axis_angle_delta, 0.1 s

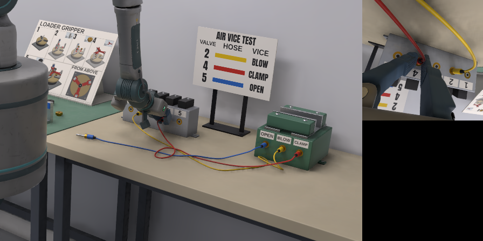R 737 32 51, 81 15 -56, -19 98 0, 12. Camera -696 -1136 607, 76 58 -29, 62 -78 9

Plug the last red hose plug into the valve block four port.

position: 0.2 0.4 0.4; rotation: 0.04 -0.49 0.87 0.9; gripper: 0.0
